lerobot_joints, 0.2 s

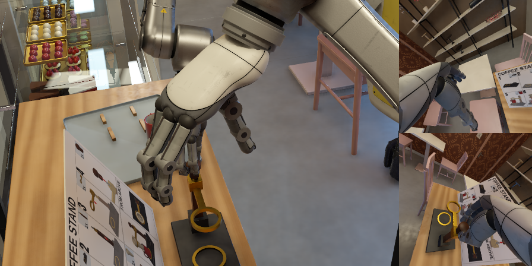R joints 101 87 -117 126 -104 24 -155, 474 -245 196, 0 0 -100, 77 64 0, 22, tips 15 31 134, 26 69 135, 6 69 135, -11 45 63. L joints 88 44 -43 105 66 -109 69, 663 93 506, 0 0 -100, -100 0 0, 104, tips 9 10 133, 25 -112 135, 7 -113 135, -11 -113 131. Torso joints 833. Base. Camera 921 519 899, -42 -69 -58, -83 56 -7
{"right_j1.pos": 100.5, "right_j2.pos": 87.0, "right_j3.pos": -117.4, "right_j4.pos": 125.7, "right_j5.pos": -103.8, "right_j6.pos": 24.2, "right_j7.pos": -154.7, "right_grip.pos": 21, "right_thumb_x.pos": 15.4, "right_thumb_y.pos": 31.2, "right_thumb_z.pos": 133.7, "right_index_x.pos": 26.0, "right_index_y.pos": 68.9, "right_index_z.pos": 134.6, "right_middle_x.pos": 6.3, "right_middle_y.pos": 69.4, "right_middle_z.pos": 134.6, "right_ring_x.pos": -11.0, "right_ring_y.pos": 44.6, "right_ring_z.pos": 63.0, "left_j1.pos": 88.1, "left_j2.pos": 43.5, "left_j3.pos": -43.3, "left_j4.pos": 105.5, "left_j5.pos": 65.9, "left_j6.pos": -108.6, "left_j7.pos": 69.1, "left_grip.pos": 100, "left_thumb_x.pos": 8.8, "left_thumb_y.pos": 9.9, "left_thumb_z.pos": 133.1, "left_index_x.pos": 24.9, "left_index_y.pos": -112.5, "left_index_z.pos": 134.8, "left_middle_x.pos": 6.5, "left_middle_y.pos": -112.5, "left_middle_z.pos": 135.3, "left_ring_x.pos": -11.3, "left_ring_y.pos": -113.2, "left_ring_z.pos": 131.3, "t1.pos": 833.2, "forward.pos": 0.0, "left.pos": 0.0, "turn_left.pos": 0.0}

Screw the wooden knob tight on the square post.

{"right_j1.pos": 100.5, "right_j2.pos": 87.0, "right_j3.pos": -117.4, "right_j4.pos": 125.7, "right_j5.pos": -103.9, "right_j6.pos": 24.2, "right_j7.pos": -154.6, "right_grip.pos": 20, "right_thumb_x.pos": 15.4, "right_thumb_y.pos": 30.7, "right_thumb_z.pos": 133.2, "right_index_x.pos": 24.9, "right_index_y.pos": 69.5, "right_index_z.pos": 134.6, "right_middle_x.pos": 5.3, "right_middle_y.pos": 69.4, "right_middle_z.pos": 134.6, "right_ring_x.pos": -11.0, "right_ring_y.pos": 43.5, "right_ring_z.pos": 65.4, "left_j1.pos": 88.1, "left_j2.pos": 43.5, "left_j3.pos": -43.3, "left_j4.pos": 105.5, "left_j5.pos": 65.9, "left_j6.pos": -108.6, "left_j7.pos": 69.1, "left_grip.pos": 100, "left_thumb_x.pos": 8.8, "left_thumb_y.pos": 9.9, "left_thumb_z.pos": 133.1, "left_index_x.pos": 24.9, "left_index_y.pos": -112.5, "left_index_z.pos": 134.8, "left_middle_x.pos": 6.5, "left_middle_y.pos": -112.5, "left_middle_z.pos": 135.3, "left_ring_x.pos": -11.3, "left_ring_y.pos": -113.2, "left_ring_z.pos": 131.3, "t1.pos": 833.2, "forward.pos": 0.0, "left.pos": 0.0, "turn_left.pos": 0.0}
